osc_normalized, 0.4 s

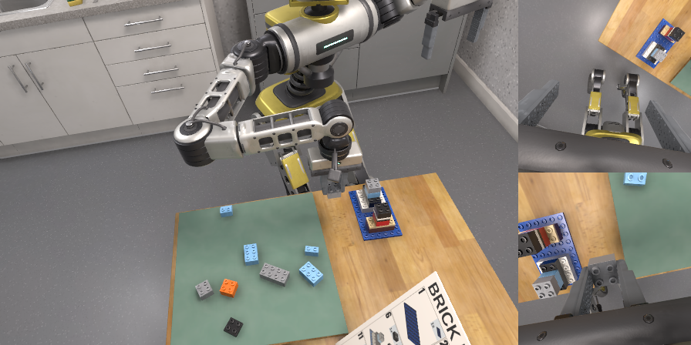R 380 -200 131, 0 -1 -100, -40 -92 1, 30. L 370 105 386, 0 0 -100, -9 -100 0, 110. Base. Camera 851 -563 823, -65 25 -72, 48 87 -13

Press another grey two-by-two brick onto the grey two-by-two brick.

[0.066, 0.507, 0.040, 0.008, 0.007, -0.016, 0.63, 0.000, 0.000, 0.000, 0.000, 0.000, 0.000, -1.00, 0.000, 0.000, 0.000]
